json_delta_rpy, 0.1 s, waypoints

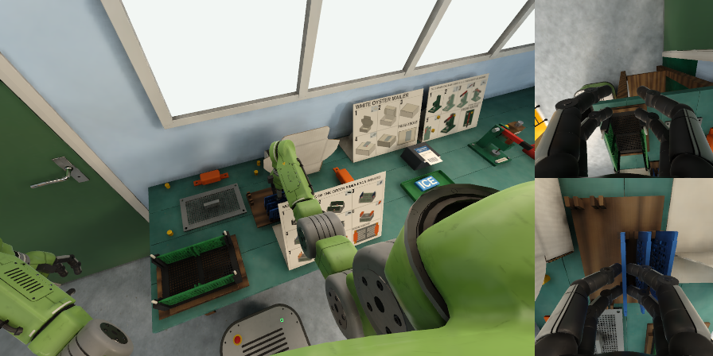R 550 -244 901, 0 0 -100, -100 1 0, 3, tips 19 -9 147, 18 10 147, -18 11 147, -18 -9 147. L 406 454 1032, 0 0 -100, 98 -19 0, 34, tips 19 25 147, 18 -25 147, -18 -25 147, -18 25 147. Base. Head -20 53. Camera 103 -24 1678, 56 -20 -80, -34 -94 0

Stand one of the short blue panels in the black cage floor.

{"right": {"position": {"x": -0.2, "y": -0.3, "z": 27.5}, "rotation": {"roll": -0.1, "pitch": -0.3, "yaw": 0.0}, "grip": 0.00, "thumb": {"thumb_x": 0.0, "thumb_y": 23.2, "thumb_z": -13.1}, "index": {"index_x": 0.0, "index_y": -29.7, "index_z": -18.1}, "middle": {"middle_x": 0.0, "middle_y": -29.8, "middle_z": -18.1}, "ring": {"ring_x": 0.0, "ring_y": 29.7, "ring_z": -19.1}}, "left": {"position": {"x": 0.2, "y": 0.8, "z": -0.4}, "thumb": {"thumb_x": 0.0, "thumb_y": 0.6, "thumb_z": 0.0}, "index": {"index_x": 0.0, "index_y": -0.4, "index_z": -0.4}, "middle": {"middle_x": 0.0, "middle_y": -0.6, "middle_z": -0.8}, "ring": {"ring_x": 0.0, "ring_y": 0.8, "ring_z": 0.1}}, "base": {"forward": -0.3, "left": 0.1, "turn_left": 0.0}}
